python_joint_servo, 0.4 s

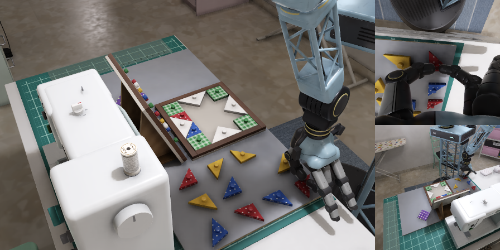R joints -73 67 4 139 -1 -26 -78, 106 317 36, -7 3 -100, -90 44 8, 6, tips 0 -17 158, 30 125 157, 0 13 160, -30 125 156. Torso joints 672. Camera 7 1019 863, 41 -60 -69, -84 -55 -2
arm.servo_j([-1.275, 1.163, 0.073, 2.429, -0.019, -0.462, -1.368])
arm.gripper.move(0.006)
arm.move_thumb(0.000, -0.017, 0.158)
arm.move_index(0.030, 0.125, 0.157)
arm.move_middle(0.000, 0.013, 0.160)
arm.move_ring(-0.030, 0.125, 0.156)
torso.move(0.672)

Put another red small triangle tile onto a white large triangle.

arm.gripper.move(0.000)
arm.move_thumb(0.000, -0.016, 0.157)
arm.move_index(0.030, 0.120, 0.160)
arm.move_middle(0.000, 0.008, 0.158)
arm.move_ring(-0.030, 0.120, 0.160)
